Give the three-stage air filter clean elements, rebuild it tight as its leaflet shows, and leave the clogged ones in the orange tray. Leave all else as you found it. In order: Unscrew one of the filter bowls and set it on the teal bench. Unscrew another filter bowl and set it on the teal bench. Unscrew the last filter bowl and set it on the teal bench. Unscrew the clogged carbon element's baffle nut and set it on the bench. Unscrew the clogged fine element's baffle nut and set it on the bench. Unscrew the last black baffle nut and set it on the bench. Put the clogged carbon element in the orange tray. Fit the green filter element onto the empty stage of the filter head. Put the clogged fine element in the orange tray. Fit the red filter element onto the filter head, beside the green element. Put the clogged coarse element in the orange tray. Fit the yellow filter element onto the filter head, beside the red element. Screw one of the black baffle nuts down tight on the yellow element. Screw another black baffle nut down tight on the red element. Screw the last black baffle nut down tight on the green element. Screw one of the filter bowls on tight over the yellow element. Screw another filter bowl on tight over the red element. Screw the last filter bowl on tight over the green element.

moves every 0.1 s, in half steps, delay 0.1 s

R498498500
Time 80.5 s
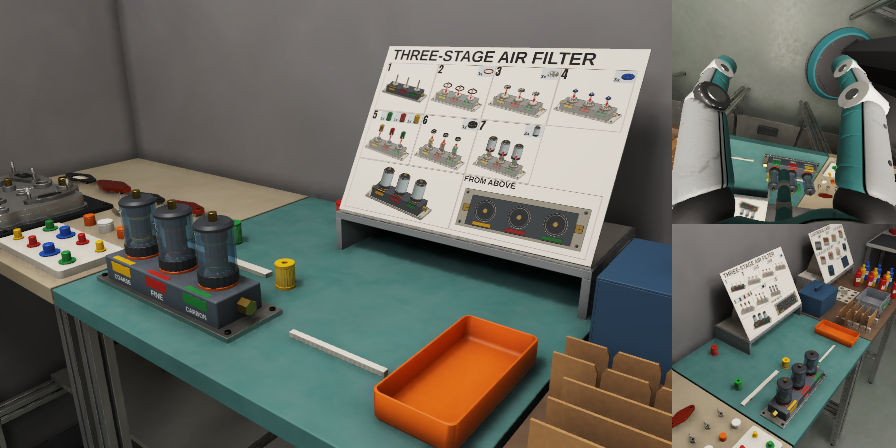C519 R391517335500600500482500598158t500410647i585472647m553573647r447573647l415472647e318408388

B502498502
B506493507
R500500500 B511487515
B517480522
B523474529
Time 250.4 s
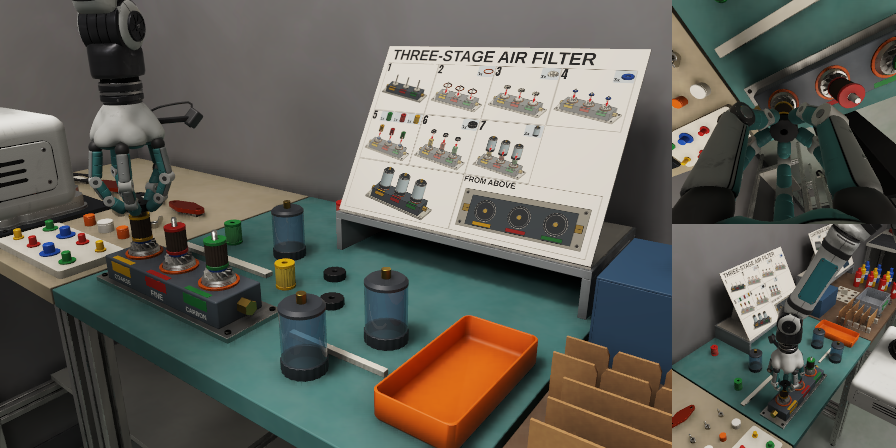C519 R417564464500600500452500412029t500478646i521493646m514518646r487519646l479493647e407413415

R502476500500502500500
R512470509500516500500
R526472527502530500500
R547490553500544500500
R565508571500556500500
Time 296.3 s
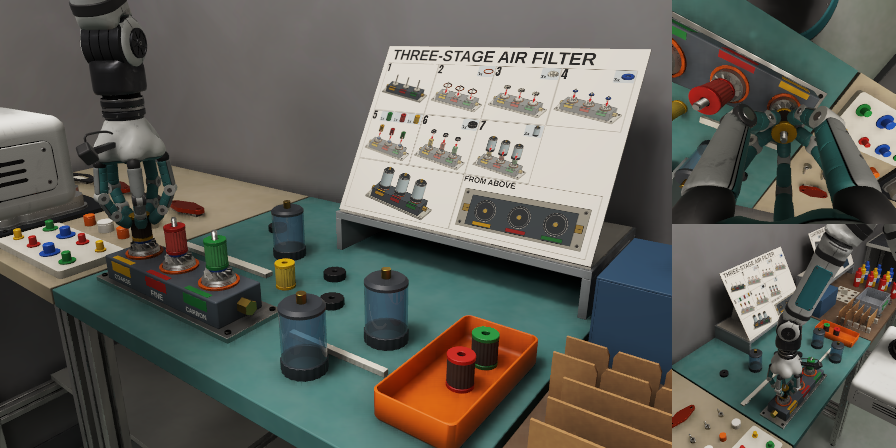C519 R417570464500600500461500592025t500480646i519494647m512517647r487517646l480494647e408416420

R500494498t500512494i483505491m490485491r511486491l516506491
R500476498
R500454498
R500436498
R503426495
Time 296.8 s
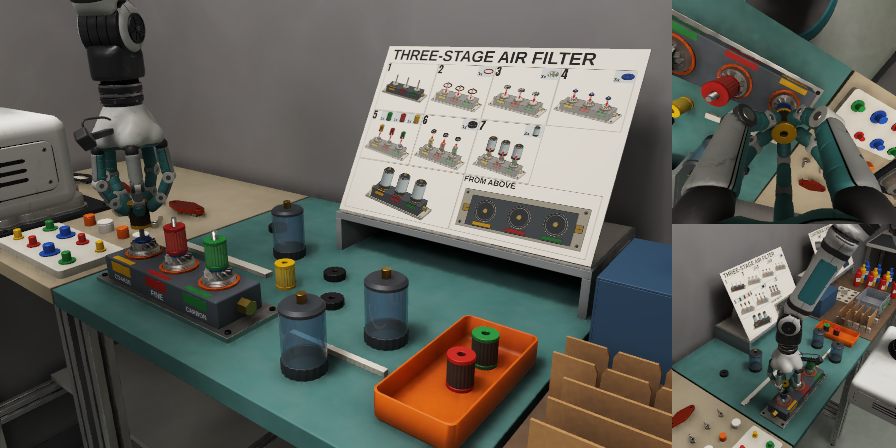C519 R417563464500600500461500592024t500480646i519494647m512516647r488517646l481494646e407413415

R514432483
R532446469
R560464447500498500500
R582480425
R593496413500498500500
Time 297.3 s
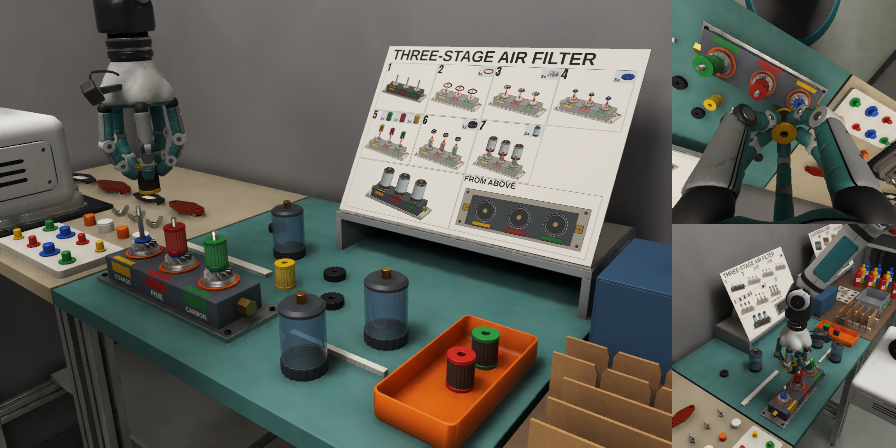C519 R427549456500600500460500592024t500480646i519494647m512516647r488517646l481494646e406406398

R597506412
R597510412499498498500
R597514412499496498500
R598516410
R598516410499498498500
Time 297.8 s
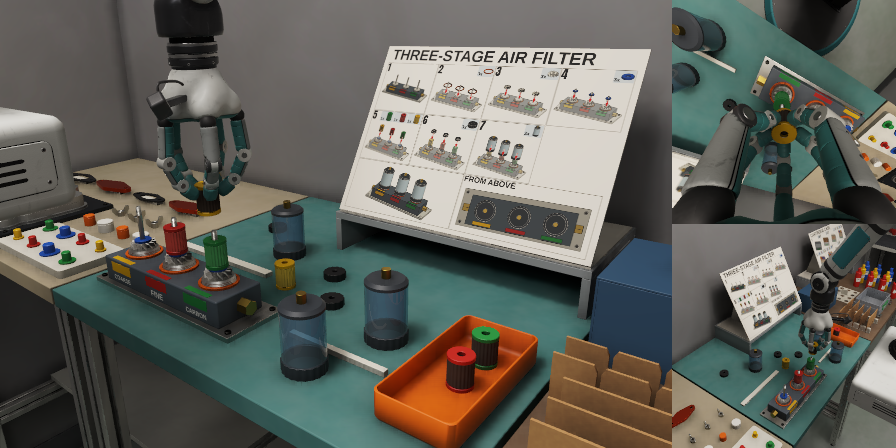C519 R453551433499600501458499591024t500480646i519494647m512516647r488517646l481494646e412405390

R598516410499498498500
R598516410499496498500
R597516412
R597516412497498497500
R598516410496498499500
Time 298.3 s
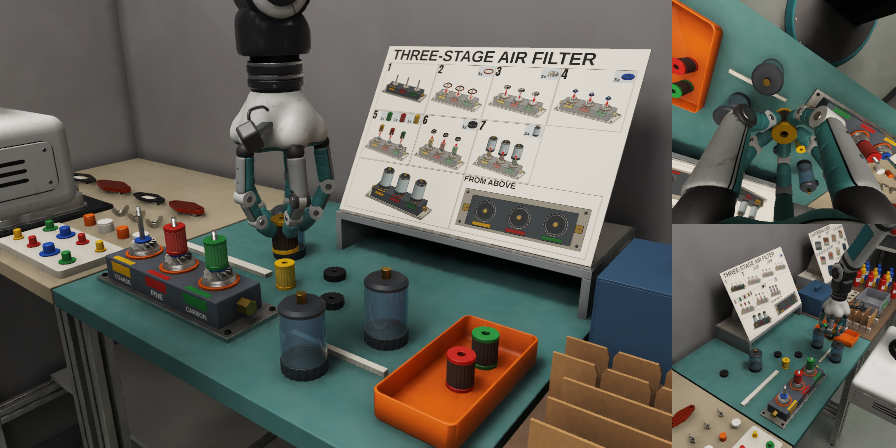C519 R480555409499600501456499590024t500480646i519494647m512516647r488517646l481494646e426408387

R597518412498496500500
R597524412
R595530414499498498500
R589542421499498498500
R577552430499496498500
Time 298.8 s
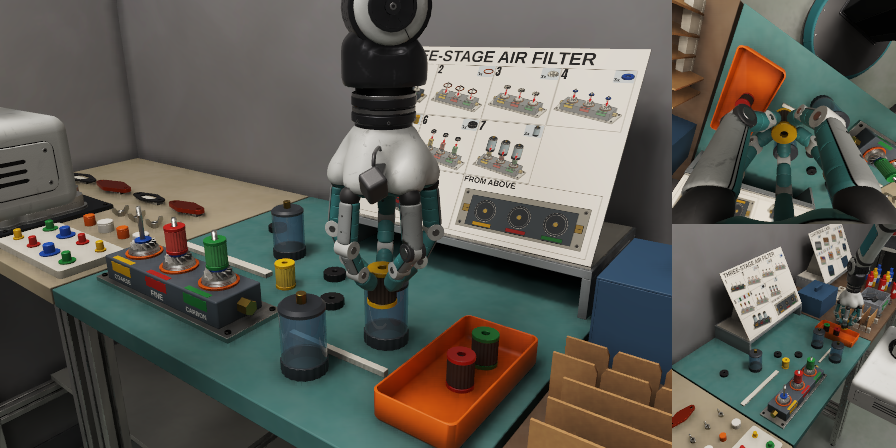C519 R507562386499600501454499589024t500480646i519494647m512516647r488517646l481494646e445416381

R553556453
R526550476
R508530492
hold
R498500500
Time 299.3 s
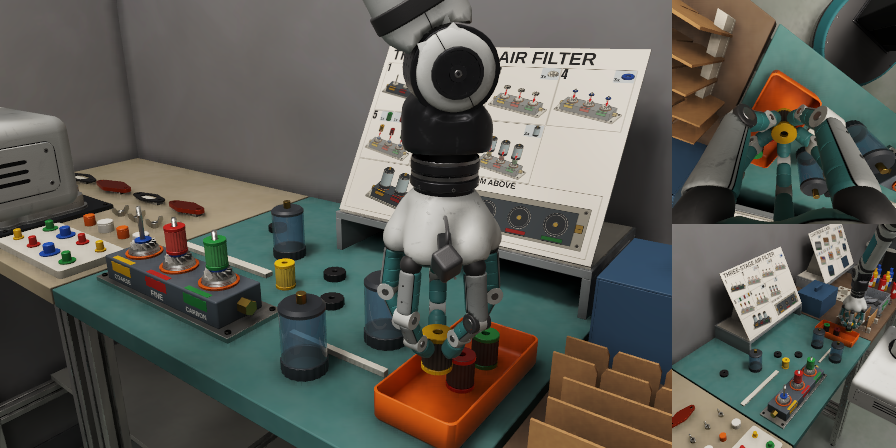C519 R517574377499600500453499588024t500480646i519494647m512516647r488517646l481494646e459427376

hold
hold
hold
R496498501
hold
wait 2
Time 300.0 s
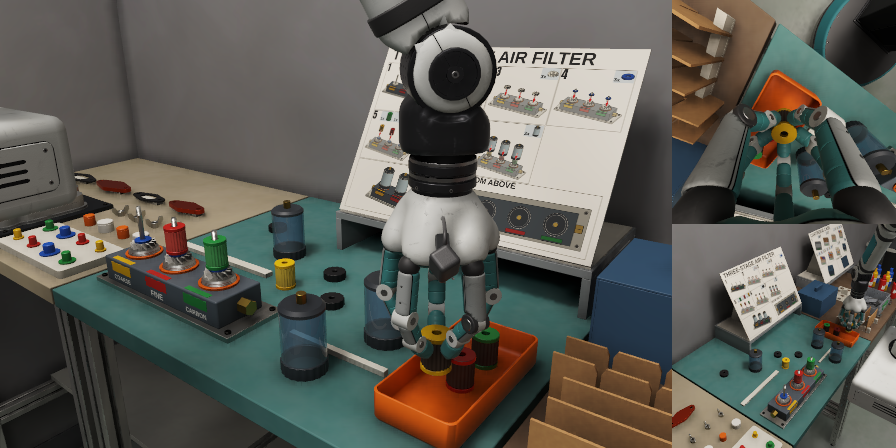C519 R517574378500600500453500588024t500480646i519494647m512516647r488517646l481494646e459427376

R498510501
R496524501
R496536501
R498540500
R498538500i483505490m490484490r511487491l515507491
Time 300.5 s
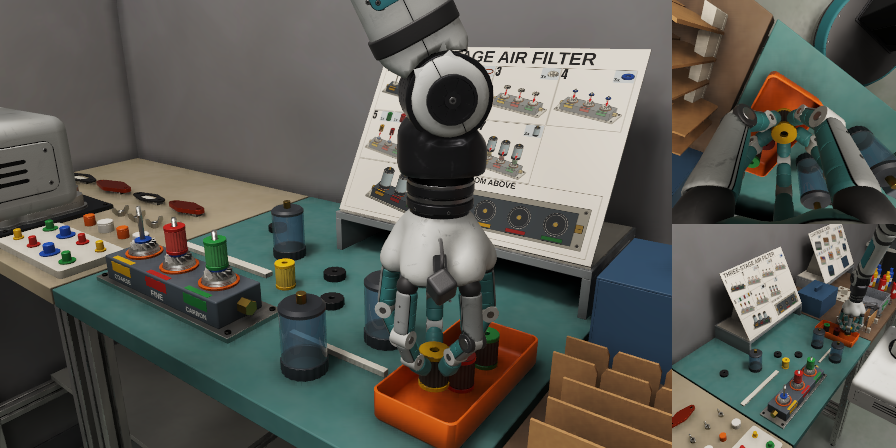C519 R517580378500600500453500588024t500480646i519494647m512516647r488517646l481494646e462430376

R498532500
R498520500
R498510500
hold
hold
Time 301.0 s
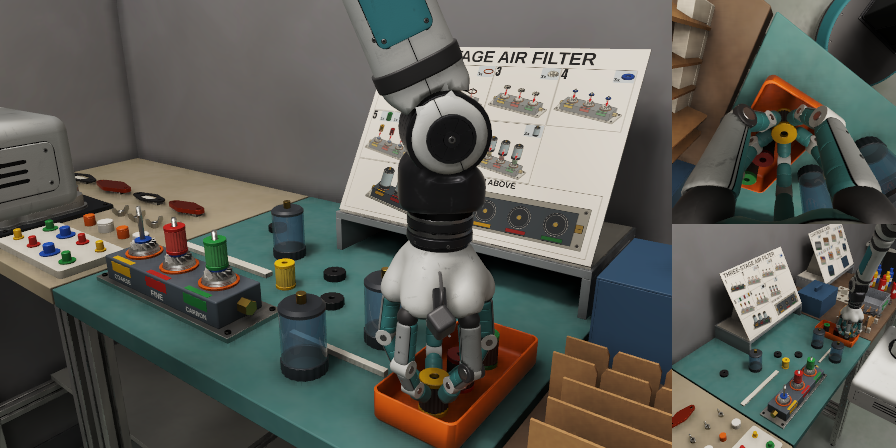C519 R517587378500600500453500588024t500480646i519494647m512516647r488517646l481494646e467435377

hold
R498498500500502500500t500506497i491503495m495492495r505493496l508503496
R498498500500504500500t500499500i499500500m500499500r500499500l501500500
R498498500500504500500i501500500m500501500r500501500l499500500
R496498499500504500500r500501500
R498498500500506500500t500500499i500500499m500500499r500501499l499500499
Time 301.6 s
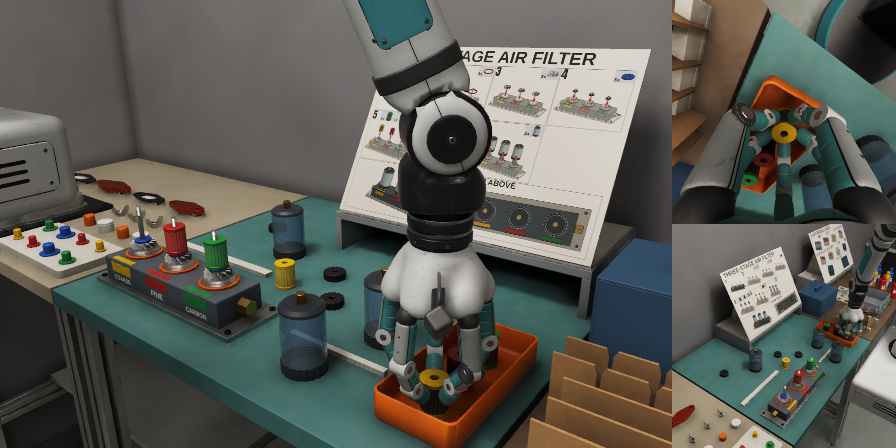C519 R517586378500600500455500589028t500479647i521493647m513518647r487518647l479493647e467435377

R498498500500506500500t500499499i501500499m501500499
R498494500t500495500i504498500m503503500r498503500l496499500
R498490500i504498500m503504500
R498484500t500497500i504499500r498502500
R496480499t500499500i502500500m501501500
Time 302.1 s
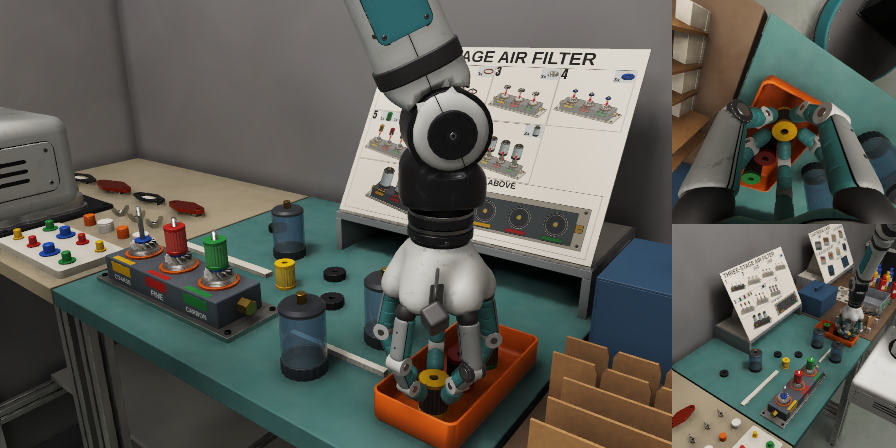C519 R517585378500600500458500591036t500474646i524492647m516521647r485521647l476493646e466435377

R496484499
hold
Rl500499500
hold
Rt500498500i502499500m501502500r499502500l498499500
R498492500t500494500i505498500m503505500r496505500l494498500
R498482501t500491500i508497500m505507500r495507500l491497500
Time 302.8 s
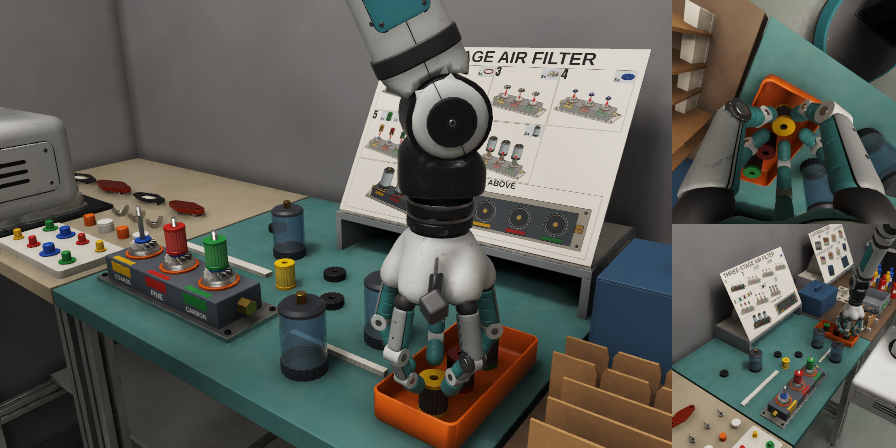C519 R517583378499600500458500591039t500473646i526492647m517522647r484522646l474491647e465433377

R494456507t500492500i508497500m505507500r495507500l492497500
R489434518i506498500
R474428541
R462434565l499500500
R451452585
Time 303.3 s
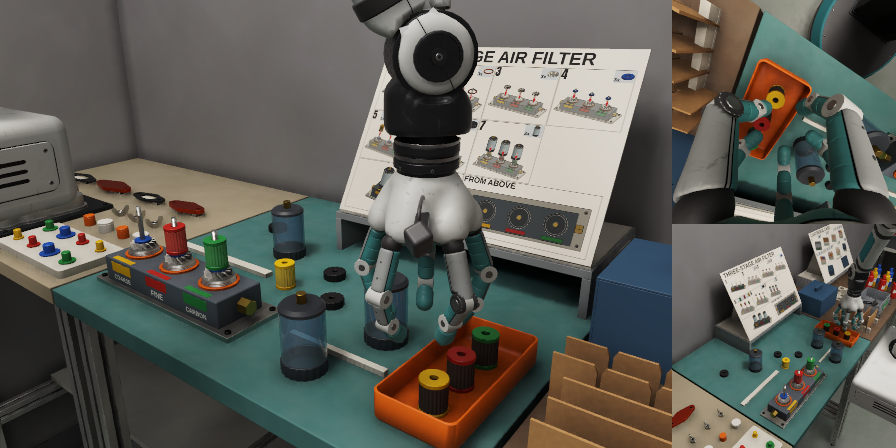C519 R513569384500600500458500591057t500464646i535489647m522530647r479530646l465488647e456424379

R443470599500500500500
R440486605
R440496605
R442504605
R442508605
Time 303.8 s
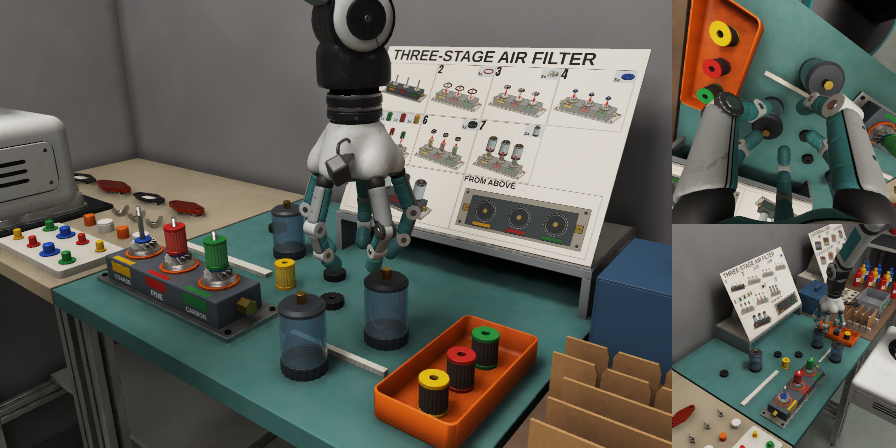C519 R497563412500600499458501591058t500463646i535488647m522530647r478530646l465489647e444417391

R440510605
R440512603
R442518603
R445524602
R448536595
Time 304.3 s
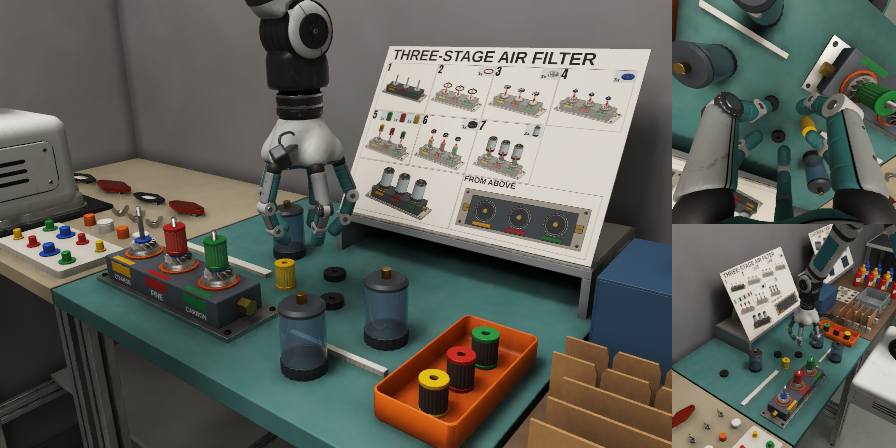C519 R481567441500600499458501591058t500463646i535488647m522530647r478530646l465489647e438418405

R454548579
R471552551
R486546525
R494528507
hold
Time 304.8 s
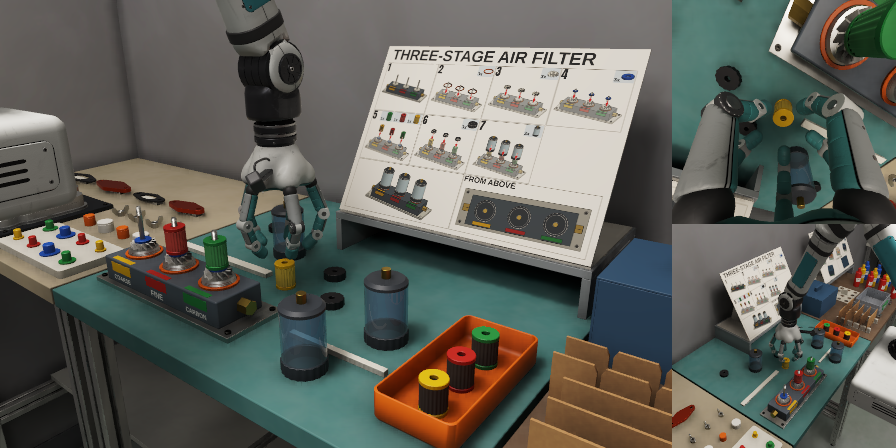C519 R472579456500600499458501591058t500463646i535488647m522530647r478530646l465489647e439427420

hold
hold
hold
hold
R503498497
hold
